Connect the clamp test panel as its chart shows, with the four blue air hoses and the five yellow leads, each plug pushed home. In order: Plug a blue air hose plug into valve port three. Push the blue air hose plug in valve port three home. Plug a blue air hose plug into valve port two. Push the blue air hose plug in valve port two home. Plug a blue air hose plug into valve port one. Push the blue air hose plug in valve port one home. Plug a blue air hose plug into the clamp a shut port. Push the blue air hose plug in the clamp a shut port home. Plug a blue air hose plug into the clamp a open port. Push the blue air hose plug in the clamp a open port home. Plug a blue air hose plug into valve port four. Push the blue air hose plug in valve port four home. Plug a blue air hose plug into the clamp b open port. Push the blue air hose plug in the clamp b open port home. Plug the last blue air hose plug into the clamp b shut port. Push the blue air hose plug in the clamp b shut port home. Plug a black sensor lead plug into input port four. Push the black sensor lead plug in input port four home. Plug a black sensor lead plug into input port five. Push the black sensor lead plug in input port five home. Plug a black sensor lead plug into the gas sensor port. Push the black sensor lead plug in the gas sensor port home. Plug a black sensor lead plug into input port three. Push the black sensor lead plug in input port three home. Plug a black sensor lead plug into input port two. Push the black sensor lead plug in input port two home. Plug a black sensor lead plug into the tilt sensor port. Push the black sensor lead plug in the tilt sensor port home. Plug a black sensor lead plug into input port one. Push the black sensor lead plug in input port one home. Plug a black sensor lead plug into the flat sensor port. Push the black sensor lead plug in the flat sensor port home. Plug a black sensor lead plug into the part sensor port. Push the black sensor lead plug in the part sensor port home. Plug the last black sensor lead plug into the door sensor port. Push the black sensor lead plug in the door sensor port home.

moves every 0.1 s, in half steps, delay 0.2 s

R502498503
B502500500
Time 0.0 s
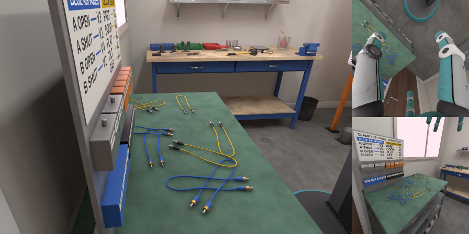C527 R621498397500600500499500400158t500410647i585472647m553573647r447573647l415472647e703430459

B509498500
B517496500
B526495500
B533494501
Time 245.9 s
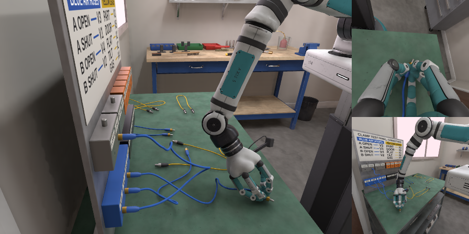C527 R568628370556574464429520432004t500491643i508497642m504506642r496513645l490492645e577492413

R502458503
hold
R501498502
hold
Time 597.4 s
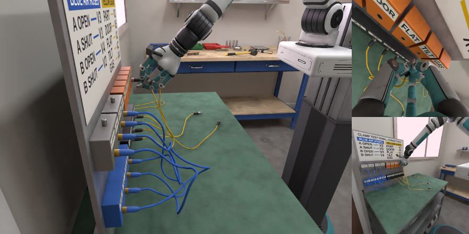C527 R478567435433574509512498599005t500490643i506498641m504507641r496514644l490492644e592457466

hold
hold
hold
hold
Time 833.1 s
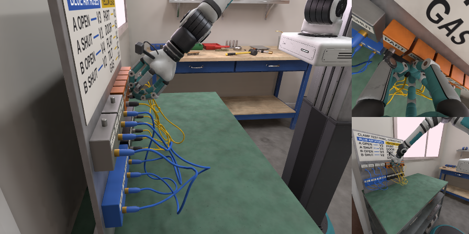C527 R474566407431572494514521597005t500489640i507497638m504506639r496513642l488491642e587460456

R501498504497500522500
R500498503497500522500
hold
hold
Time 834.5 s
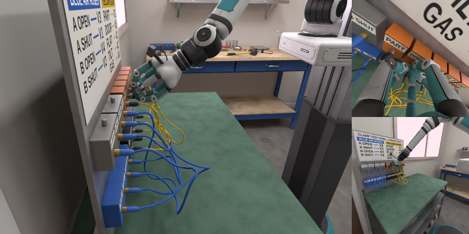C527 R474566407419558493510526596006t500489640i507496638m504506639r496513642l489491642e588460454

R498490504t500505497i493504495m495492494r506484490l513511490
R498488504t500499501i500501501m499499500r501491496l505508496
R498488504t500498501i502501501m501500500r501493496l505505497
Rt500497502i504500503m502503502r499495498l502504499
R501496504500500503500t500493504i509499505m506508505r495501502l495502502
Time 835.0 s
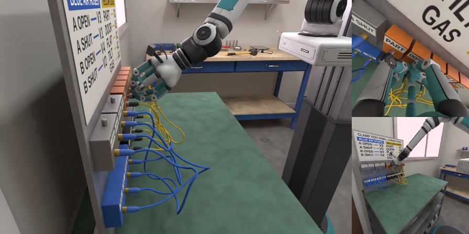C527 R474565407419558493510526596008t500487642i508496640m505507640r495514643l487491643e588460455

R511502504501498507500t500488504i516496506m510514506r491510504l486497505
R518506504500496513500t500487503i516496505m510514505r490513504l482496505
R512512503499496511500r491512503l481497505
R504516502499496508500t500502501i499500501m500500501r498501502l496501503
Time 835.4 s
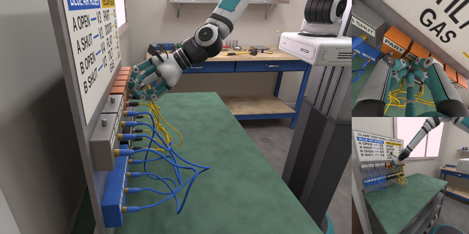C527 R475564408416554492508526596025t500478646i519494645m512516645r489516645l484492644e588459455

R500512503l503502500
R502506503t500505500m497496500r503496500
R504500502t500506500i494502500m497496500r504495500l507502499
Rt500506500i495502500m497496500r504495500
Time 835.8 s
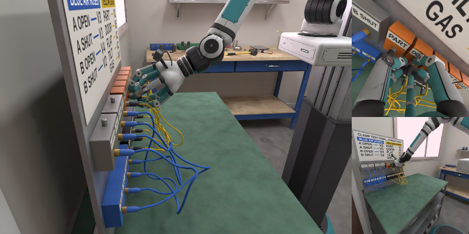C527 R475567408414550490505527596033t500476647i522492647m515520647r485521647l475492647e587461454

Ri495502500m497496500r503495500l505501500
Rt500506500i494502500m497496500r504495500l505502500
Rt500506500i494502500m497496500r504495500l505502500
Rt500506500i494502500m497495500r504495500l505502500
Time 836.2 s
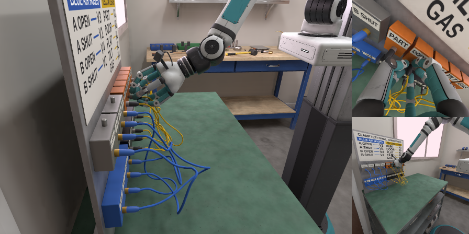C527 R476568407414550490505527596022t500482647i517494647m512516647r489516647l481494647e587462454

Rt500506499i494502499m496495499r503496499l506502499
Rt500501499i499501499m496495499r501498498l501500499
Rm496495500
Rt500507496i490503494m496494496r506490494l509503495
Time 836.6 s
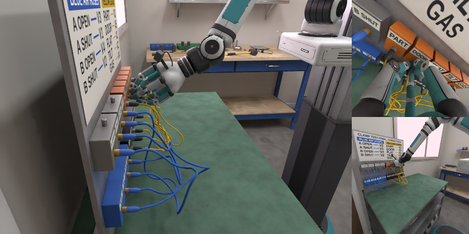C527 R476568407414550490504527596012t500487648i513496648m508511647r491514649l484495648e587462454

Rt500518490i476507485m488483486r515479485l523508486
Rt500522487i471509480m485479480r518475480l529510481
R500498503t500522486i471509478m484478479r518474478l529510479
R497500502t500524484i468510475m482476476r519471475l531511477
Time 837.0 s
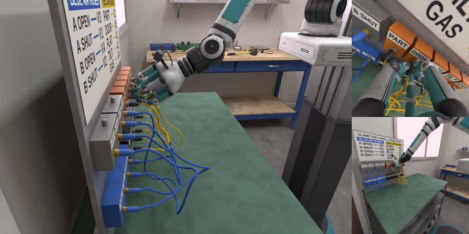C527 R475567407414550490504527596009t500488647i512497647m507509646r492512647l486495646e587462454

R492502503t500525482i466510471m481473472r520469471l533512473
R490502503t500526480i464511469m480472470r521468469l534512471
R485504504t500526481
R482506504i465510469r520468470
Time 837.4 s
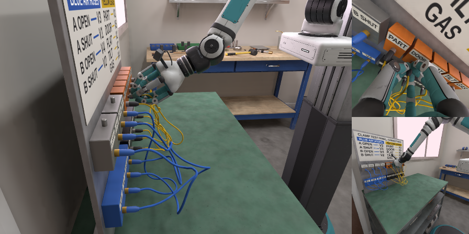C527 R475567407414550490504527596008t500490646i511497647m506509646r493512647l486495646e587462454

R481508505
R478508504i465511469r522468469l535511471
R478508504
R481510505
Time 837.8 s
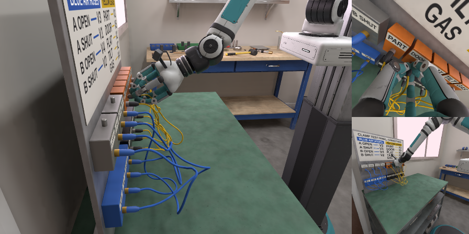C527 R474567407414549490504527596007t500490646i510497646m506509646r493512647l486495646e586463454

hold
R484512505
hold
hold
R487508505
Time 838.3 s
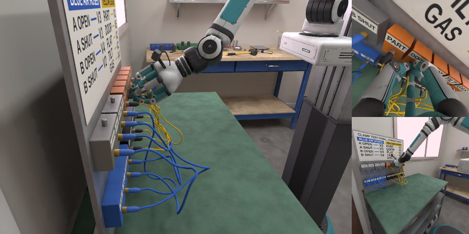C527 R474567407413549490504527596007t500490646i510497646m506509646r493512647l486495646e586463454

R491506505
R495504504
R497502502
R500500503
Rt500520486i472509478m484478479r517474478l528509479
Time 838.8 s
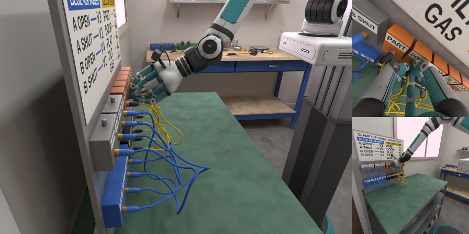C527 R474567407413549490504527596007t500490646i511497646m506509646r493512647l486495646e586463454

Rt500507496i489503494m494492494r506490494l510504494
Rt500499500i501500500m500501500r500500501l500500501
Rr500501500l499500500
Rm500500499
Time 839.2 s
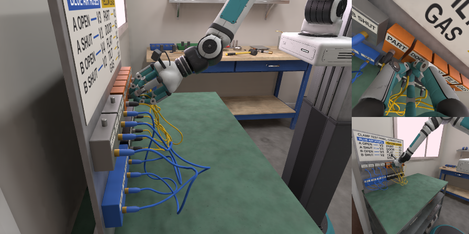C527 R474567407414549490504527596009t500489646i511497647m507509646r492513647l486495646e586463454

Rt500500499i501500500r500500499l500500499
Rt500497500i503499500m502501500r498501499l498499499
Rt500492500i509497500m505505500r496504499l494498499
Rt500490500i510496499m506507500r495505498l492498499
Rt500493500i507497500r497503499l495499500
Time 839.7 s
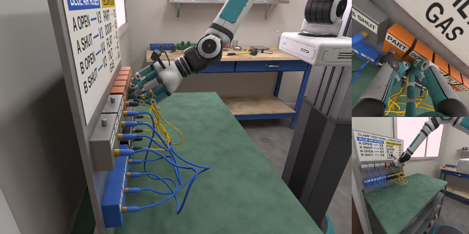C527 R474567407414550490504527596013t500487646i513497647m507511646r491515648l483494647e586463454

Rt500498500i503498500m502503500r499500500l498500500
Ri500500501m500501501l502501501
hold
hold
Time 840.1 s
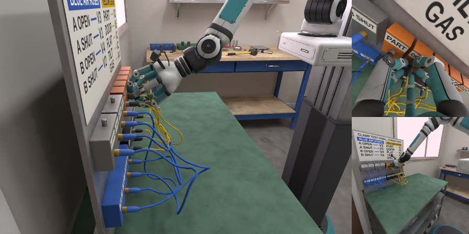C527 R473567407414550490505527596027t500478646i521493646m513517646r488518646l477493646e586463454

R504498502t500497500i502499500m501502500r498502500l499500500
R511496504t500494500i505498500m504505500r496505500l495498500
R518492504i505498500
Rl496499500
R507496502m501501500r499501500
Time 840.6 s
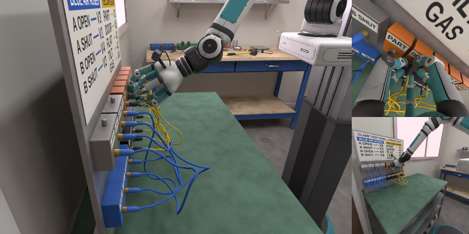C527 R475567407414550490505527596033t500475646i523493647m514520647r486520646l477492647e587462454

R502498503
hold
R505494503t500498500i502499500m501501500r499501500l498499500
R519484505t500494500i505498500m503504500r497504500l495498500
R536474507i506498500m503505500r496505500l495498500
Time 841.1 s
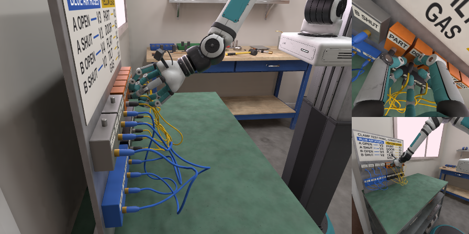C527 R476567407414550490505527596038t500473646i525492647m516522647r484522646l474492647e588461454

R546472507m503504500r497504500
R549474505
R556476507
R566478509
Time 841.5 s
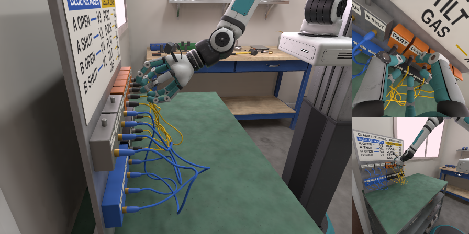C527 R483562408414550490504527596049t500467646i531490647m519526647r481526646l469490647e592455455

R577482508
R584488503
R586494496501502502500
R586500486
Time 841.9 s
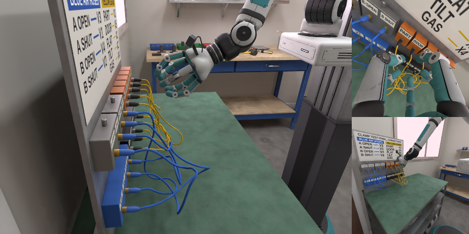C527 R498558410414550490504527596050t500467646i532490647m519527647r481527646l469490647e599447456

R584504477500500503500
R580504473
R574506468500502503500
R567508463
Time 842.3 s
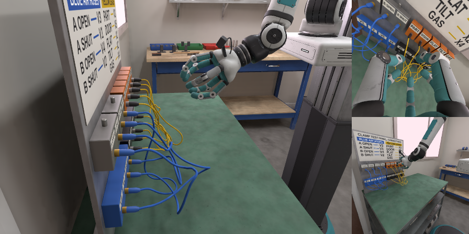C527 R517559406413548490504527596050t500467646i532490647m519527647r481527646l469490647e608442453

R558512464500500503500
R548510470
R528504483
hold
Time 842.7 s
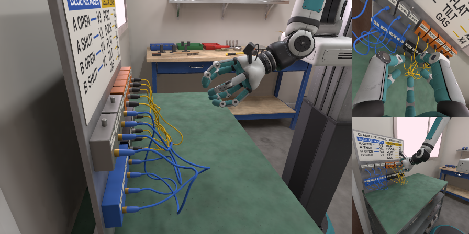C527 R530561398412547490504527596050t500467646i532490647m519527647r481527646l469490647e614443447

hold
hold
hold
hold
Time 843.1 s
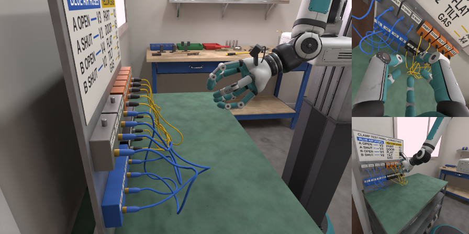C527 R532561396412547490504527596050t500467646i532490647m519527647r481527646l469490647e616444445

hold
hold
hold
hold
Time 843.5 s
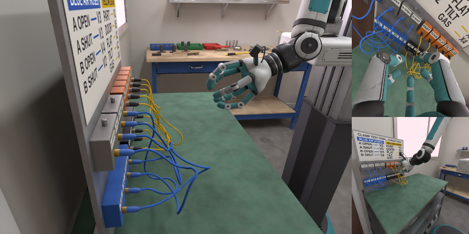C527 R532561396412547490504527596050t500467646i532490647m519527647r481527646l469490647e616444445

hold
hold
hold
hold
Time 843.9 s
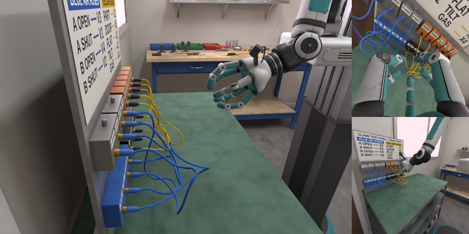C527 R532561396412547490504527596050t500467646i532490647m519527647r481527646l469490647e616444445

done
